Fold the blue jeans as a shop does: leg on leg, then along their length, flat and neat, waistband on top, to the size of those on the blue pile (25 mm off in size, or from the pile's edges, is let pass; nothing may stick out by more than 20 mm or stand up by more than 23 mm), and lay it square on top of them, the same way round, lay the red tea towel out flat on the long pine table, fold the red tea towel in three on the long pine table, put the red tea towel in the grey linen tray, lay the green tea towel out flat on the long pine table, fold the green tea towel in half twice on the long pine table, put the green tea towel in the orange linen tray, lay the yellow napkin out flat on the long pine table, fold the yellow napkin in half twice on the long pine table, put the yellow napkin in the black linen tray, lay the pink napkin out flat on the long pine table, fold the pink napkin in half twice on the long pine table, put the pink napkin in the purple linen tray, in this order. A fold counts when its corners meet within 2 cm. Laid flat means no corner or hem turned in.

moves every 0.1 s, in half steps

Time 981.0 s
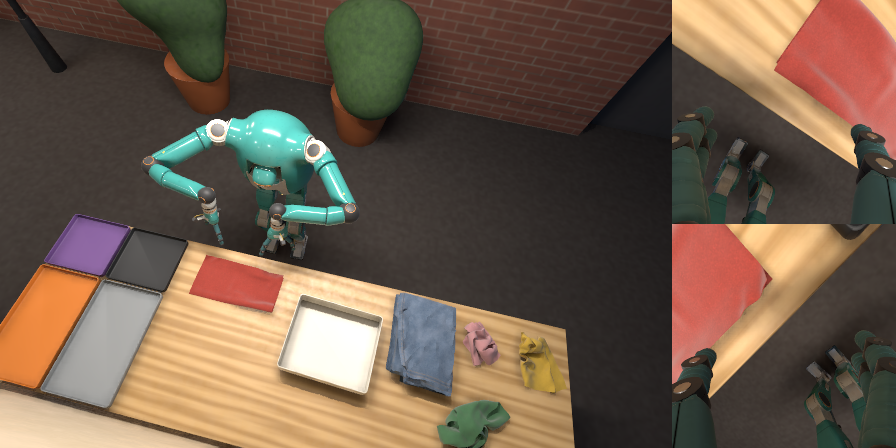C561 R381891452496597476447518582126t500425646i512575646m488574646e318835504 L457887429493595470408482465126t500575646i512426646m488426646e535836451

R498504474493526496500 L501514485500470510500
R496506476495526495500 L501514485500470510500
R497508478494526493500 L499516486502470510500
R497508480494528493500 L499518488502468510500
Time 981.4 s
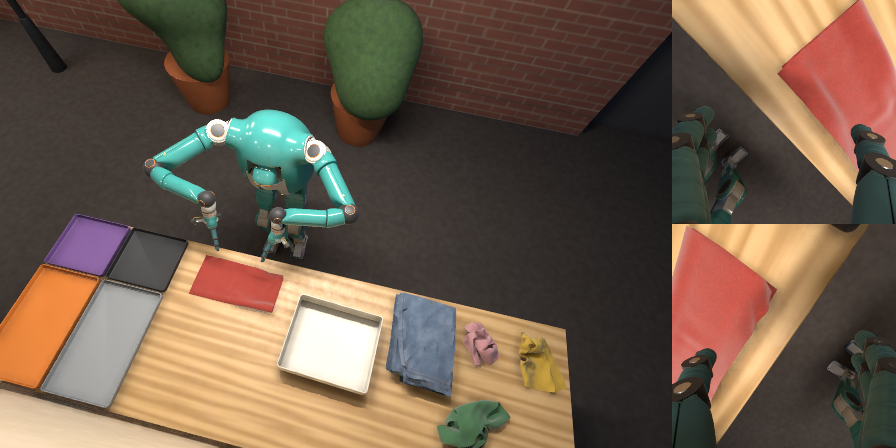C561 R381893447495596472465524590126t500425646i512575646m488574646e320838503 L457890426493595470420477445126t500575646i512426646m488426646e535840451

R498508482495528495500 L500516490502470510500
R498510484495526495500 L497516488502470510500
R498510484495526495500 L497520486502470510500
R497512486496526493500 L497522488502470508500
